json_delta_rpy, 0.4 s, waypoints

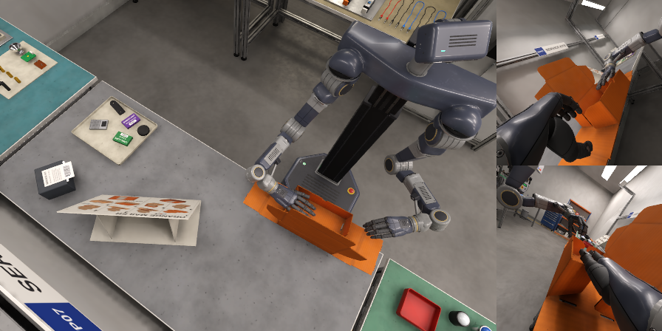R 462 -103 13, -12 47 -88, 8 88 46, 30, tips 54 104 75, 26 144 96, 4 154 102, -17 145 97, -40 122 86. L 403 200 81, 40 -48 -78, -49 60 -63, 55, tips 15 -12 124, 21 -82 125, 4 -82 125, -12 -82 122, -27 -85 109. Base. Camera 925 -118 1183, -39 -19 -90, -55 84 5

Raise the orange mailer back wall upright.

{"right": {"position": {"x": -1.5, "y": 0.5, "z": -8.3}, "rotation": {"roll": 0.0, "pitch": 1.0, "yaw": 0.0}, "grip": 0.32, "thumb": {"thumb_x": 1.5, "thumb_y": -1.0, "thumb_z": 1.0}, "index": {"index_x": 0.5, "index_y": -0.2, "index_z": 0.5}, "middle": {"middle_x": -0.1, "middle_y": -0.4, "middle_z": -0.2}, "ring": {"ring_x": 0.1, "ring_y": 0.1, "ring_z": -0.2}, "little": {"little_x": -0.2, "little_y": 0.3, "little_z": -0.3}}, "left": {"position": {"x": -14.4, "y": 3.7, "z": -28.0}, "rotation": {"roll": -2.6, "pitch": -1.9, "yaw": 6.3}, "thumb": {"thumb_x": 0.0, "thumb_y": -0.1, "thumb_z": 0.0}, "index": {"index_x": -0.1, "index_y": -0.3, "index_z": 0.4}, "middle": {"middle_x": 0.0, "middle_y": -0.2, "middle_z": 0.0}, "ring": {"ring_x": 0.0, "ring_y": -0.2, "ring_z": 0.0}, "little": {"little_x": 0.0, "little_y": -0.1, "little_z": 0.0}}}
